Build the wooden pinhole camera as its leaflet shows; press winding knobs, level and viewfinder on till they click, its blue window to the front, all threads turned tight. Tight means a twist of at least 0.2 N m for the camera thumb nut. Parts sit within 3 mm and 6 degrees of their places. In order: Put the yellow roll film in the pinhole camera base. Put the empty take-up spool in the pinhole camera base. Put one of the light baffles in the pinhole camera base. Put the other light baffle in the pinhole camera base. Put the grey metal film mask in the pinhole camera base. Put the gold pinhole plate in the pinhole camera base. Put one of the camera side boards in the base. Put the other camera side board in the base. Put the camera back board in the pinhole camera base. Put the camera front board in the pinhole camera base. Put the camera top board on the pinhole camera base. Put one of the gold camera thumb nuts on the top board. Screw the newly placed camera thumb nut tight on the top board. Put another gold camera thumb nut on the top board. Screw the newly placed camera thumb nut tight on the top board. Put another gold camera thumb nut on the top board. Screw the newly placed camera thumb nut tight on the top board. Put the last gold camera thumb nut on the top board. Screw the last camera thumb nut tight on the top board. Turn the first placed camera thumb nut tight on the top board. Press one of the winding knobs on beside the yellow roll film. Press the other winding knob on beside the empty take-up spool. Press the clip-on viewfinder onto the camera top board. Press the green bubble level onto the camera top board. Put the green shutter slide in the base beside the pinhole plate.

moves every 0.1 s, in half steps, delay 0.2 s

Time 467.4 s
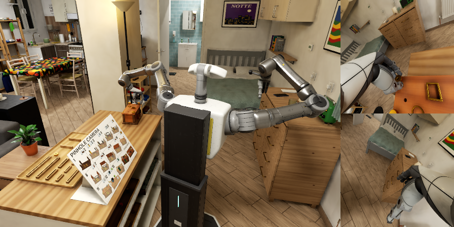C524 R650617587500600500549500587104t509490633i525612635m507613635r489613631e688605505 L430669674500600500407500464016t516465634i526433636m506433635r489453560e477589636

Lt499489497
Lt499491498i499506498m500505498
L499496496500498500500t500497499i499502499m500502499
L499496496500494500500t500501500i500499500m500499500
L499496496500486500500
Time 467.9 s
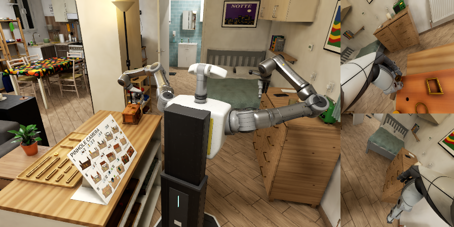C524 R651617587500600500549500587104t509490633i525612635m507613635r489613631e688604505 L430669674501600500405501469016t516465634i526433636m506433635r489453560e475591636

L500496497500474500500t500501500
L500498497500446500500t500501500i500499500m500499500e524472496
L500498497500416500500t500503500i500497500m500498500
L502496496500398500500t499504500i499496500m500497500e559456493
